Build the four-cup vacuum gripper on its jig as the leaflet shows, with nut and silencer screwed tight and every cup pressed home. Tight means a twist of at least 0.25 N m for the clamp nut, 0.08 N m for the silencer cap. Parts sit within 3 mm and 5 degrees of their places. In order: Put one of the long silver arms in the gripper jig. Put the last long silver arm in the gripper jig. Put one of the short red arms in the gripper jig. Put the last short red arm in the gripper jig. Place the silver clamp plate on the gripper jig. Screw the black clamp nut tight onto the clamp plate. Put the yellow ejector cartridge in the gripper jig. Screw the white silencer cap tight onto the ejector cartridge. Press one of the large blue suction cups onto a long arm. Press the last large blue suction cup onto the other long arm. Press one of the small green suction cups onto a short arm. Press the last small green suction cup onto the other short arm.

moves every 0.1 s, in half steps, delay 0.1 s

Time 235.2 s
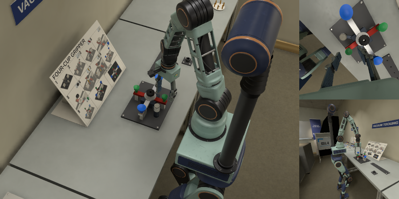C549 R528822540499600500429499570065e543679492

R500418500
R500416500
R500422500499500498500
R500438500
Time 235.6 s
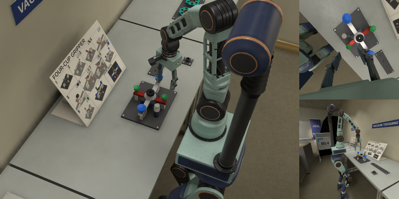C549 R529804540499600500429499570065e561675483

R498462501
R500482500
hold
hold
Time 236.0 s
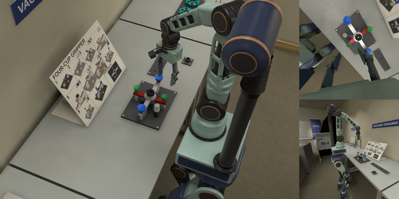C549 R529799540500600500429500570065e566675481

hold
hold
hold
hold
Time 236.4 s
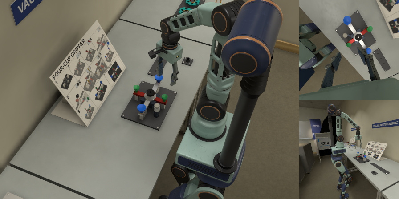C549 R529799540500600500429500570065e566675481

hold
hold
hold
hold
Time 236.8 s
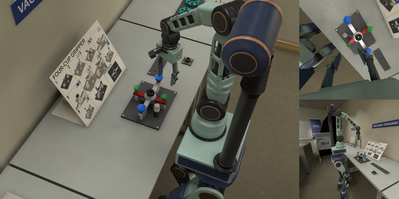C549 R529799540500600500429500570065e566675481

hold
hold
hold
hold
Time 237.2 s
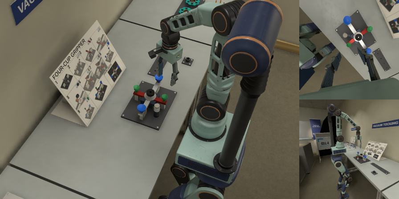C549 R529799540500600500429500570065e566675481

done
